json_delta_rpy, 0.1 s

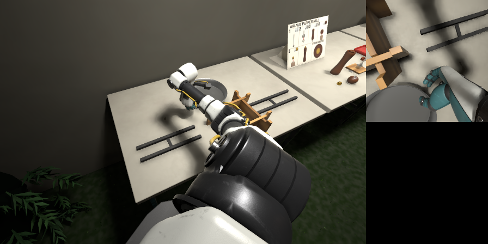R 361 -653 78, 2 -70 -71, -3 71 -71, 32, tips 15 23 125, 23 70 125, 6 70 126, -10 40 66, -22 39 59. Base. Head -55 50. Camera 35 -70 702, 37 -52 -77, -82 -57 0

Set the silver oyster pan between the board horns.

{"arm": {"position": {"x": 0.3, "y": -1.7, "z": -2.2}, "rotation": {"roll": -0.4, "pitch": 0.0, "yaw": 0.5}}}
